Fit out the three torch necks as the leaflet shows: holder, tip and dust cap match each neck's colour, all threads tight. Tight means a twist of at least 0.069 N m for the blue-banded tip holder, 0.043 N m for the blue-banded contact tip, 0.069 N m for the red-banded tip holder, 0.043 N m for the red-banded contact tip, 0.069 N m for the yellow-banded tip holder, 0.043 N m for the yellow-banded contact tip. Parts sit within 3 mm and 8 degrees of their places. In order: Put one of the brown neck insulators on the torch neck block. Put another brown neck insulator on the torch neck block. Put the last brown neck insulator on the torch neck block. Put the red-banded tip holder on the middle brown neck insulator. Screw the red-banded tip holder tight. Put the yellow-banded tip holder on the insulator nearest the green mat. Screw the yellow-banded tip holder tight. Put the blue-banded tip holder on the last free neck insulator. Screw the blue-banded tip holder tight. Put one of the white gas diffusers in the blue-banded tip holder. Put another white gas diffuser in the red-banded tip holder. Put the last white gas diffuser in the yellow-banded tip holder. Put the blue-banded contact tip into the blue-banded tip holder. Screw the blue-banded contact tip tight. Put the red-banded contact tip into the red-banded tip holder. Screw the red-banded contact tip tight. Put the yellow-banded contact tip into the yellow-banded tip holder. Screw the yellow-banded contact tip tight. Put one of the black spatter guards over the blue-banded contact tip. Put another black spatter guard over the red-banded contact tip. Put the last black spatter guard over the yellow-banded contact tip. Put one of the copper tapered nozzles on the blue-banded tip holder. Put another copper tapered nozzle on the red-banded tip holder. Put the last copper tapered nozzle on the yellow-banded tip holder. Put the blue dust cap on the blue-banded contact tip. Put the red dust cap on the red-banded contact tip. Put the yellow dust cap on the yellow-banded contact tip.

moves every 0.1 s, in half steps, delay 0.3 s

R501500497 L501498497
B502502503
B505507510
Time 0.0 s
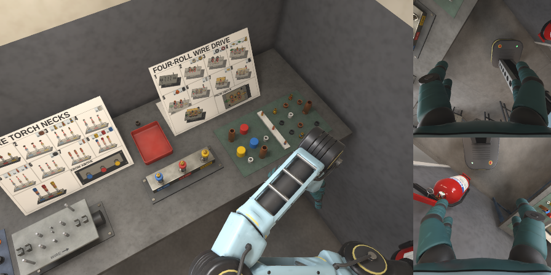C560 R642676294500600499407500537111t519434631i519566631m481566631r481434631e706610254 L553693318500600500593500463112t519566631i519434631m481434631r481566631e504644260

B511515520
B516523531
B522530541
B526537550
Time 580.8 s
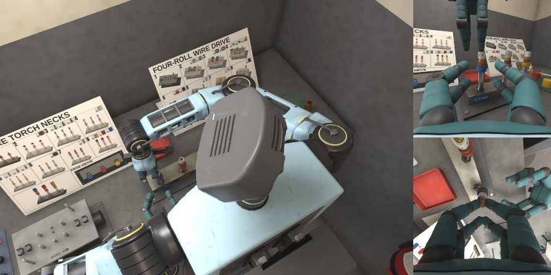C560 R451732351501600500515500401002t518492630i519511631m481505630r481496631e522676381 L458746334490478597599500511042t519529631i519470632m481471631r481529631e412705266

hold
R504498498
hold
hold
hold
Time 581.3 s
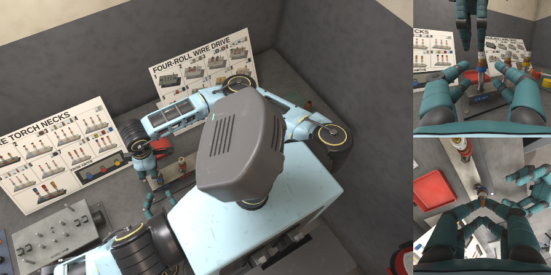C560 R451732351500600501514501401001t518493630i519510631m481505630r481496631e522676381 L458746334490478597599500511042t519529631i519470632m481471631r481529631e412705266

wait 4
Rt501517491i499471482m500474482r500527481
Rt500505498i500491496m500492496r500509496
Rt500499500i500501500m500501500r500499500
Rt500497500i500503500m500503500r500496500
Rt500495500i500505500m500506500r500494500
Rt501491500i500508500m500509500r500489500
R502500499t501492501i500506500
Rt501496501i500502500m500506500
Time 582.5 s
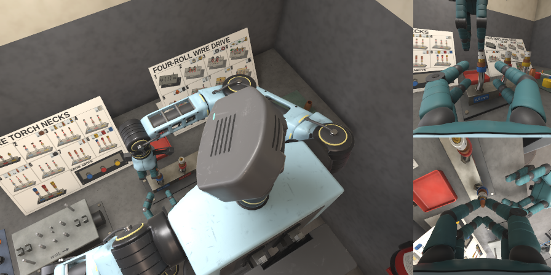C560 R451732351500600501514501401007t518490630i519513631m481508631r481493631e522676381 L458746334490478597599500511042t519529631i519470632m481471631r481529631e412705266

Ri500499500
hold
hold
R505498496500482500500
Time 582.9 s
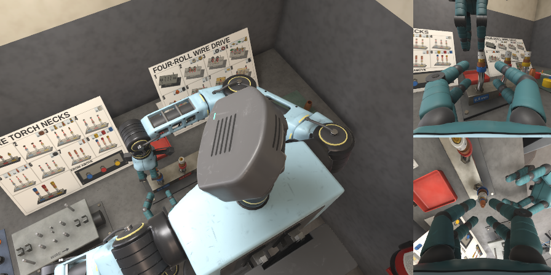C560 R451732351500600501514501401021t519482631i519519631m481516631r481483631e521676381 L458746334490478597599500511042t519529631i519470632m481471631r481529631e412705266

R508498492500460500500
R508498488500430500500
R511498484500406500500
R512500482500390500500
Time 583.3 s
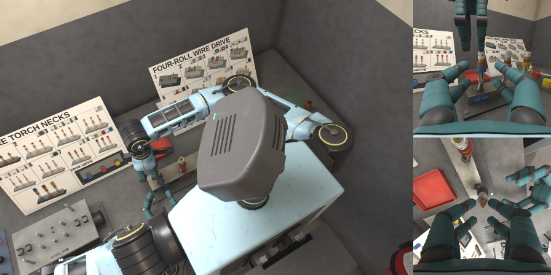C560 R451732350500600501522501402019t519482631i519518631m481517631r481483631e521675381 L458746334490478597599500511042t519529631i519470632m481471631r481529631e412705266

R513500481500384500500
R515500485500382500500
R518498486500382500500
R519498489500382500500
